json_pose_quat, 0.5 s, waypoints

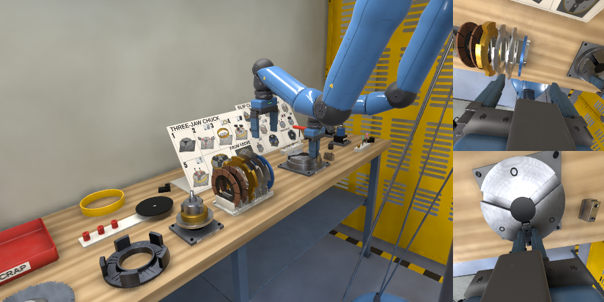R 492 -193 76, 0 0 -100, -3 -100 0, 16. L 519 114 249, 0 0 -100, 0 -100 0, 94. Base. Camera -146 899 533, 71 -63 -33, -68 -73 -7
{"right": {"position": [0.492, -0.193, 0.076], "rotation": [0.001, -1.000, 0.014, 0.000], "gripper": 0.016}, "left": {"position": [0.519, 0.114, 0.249], "rotation": [0.000, 1.000, 0.000, 0.000], "gripper": 0.094}, "base": [0.000, 0.000, 0.000]}

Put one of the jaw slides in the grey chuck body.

{"right": {"position": [0.500, -0.194, 0.075], "rotation": [0.000, -1.000, 0.014, 0.000], "gripper": 0.000}}
